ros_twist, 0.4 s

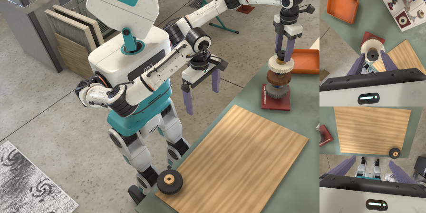R 440 5 357, 0 0 -100, 0 -100 0, 128. L 474 476 274, 0 0 -100, 90 -44 0, 60. Camera 982 -548 1166, -57 39 -72, 68 72 -15

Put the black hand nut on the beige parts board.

right_twist: {linear: {x: 0.000, y: 0.000, z: 0.000}, angular: {x: 0.00, y: 0.00, z: 0.00}}
right_gripper: {position: 0.128}
left_twist: {linear: {x: 0.000, y: -0.001, z: 0.001}, angular: {x: 0.00, y: 0.00, z: -1.93}}
left_gripper: {position: 0.060}
